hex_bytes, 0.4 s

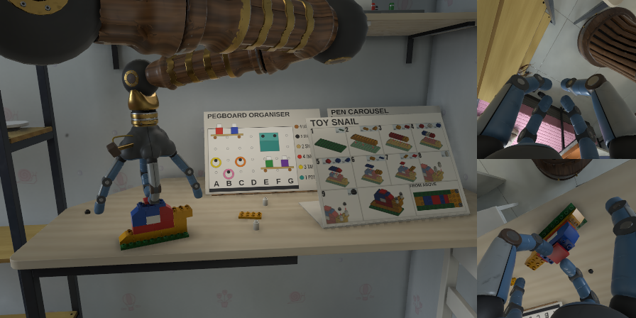R -214 275 774, 0 100 0, -40 0 92, 25, tips 0 -22 162, 115 0 177, 0 23 163, -115 0 177. L -801 79 756, 0 100 0, 99 0 -17, 30, tips 0 25 178, 25 0 178, 0 -25 178, -25 0 178. Camera 374, 0 23 97, 100 2 0

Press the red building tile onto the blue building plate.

7FC7FA852800800800F2C8008677B48288007EC7FD77078F7E38007EC800800800800800800D8D800800800800800800800800800800800800
